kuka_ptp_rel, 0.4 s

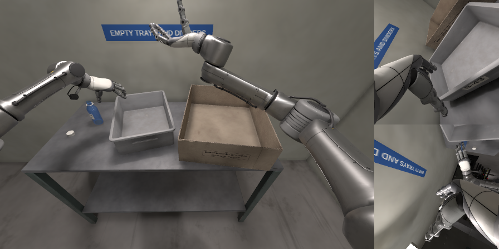R joints 73 33 -53 80 1 4 -87, 805 63 542, 48 46 75, 17 79 -59, 104, tips 9 -10 133, 25 112 135, 6 113 135, -11 113 131. L joints 61 60 -46 74 94 -54 -57, 819 384 192, 42 11 -90, -38 92 -7, 104, tips 9 10 133, 25 -112 135, 6 -113 135, -11 -113 131. Torso joints 656. Camera 141 1 602, 75 -1 -66, -1 -100 0

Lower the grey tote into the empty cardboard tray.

R: PTP_REL {A1 -5.90, A2 -7.56, A3 -0.78, A4 3.78, A5 34.66, A6 -30.50, A7 -2.78}
L: PTP_REL {A1 0.04, A2 0.09, A3 0.01, A4 0.13, A5 -0.01, A6 -0.04, A7 0.12}
SET_torso({t1 -0.9})
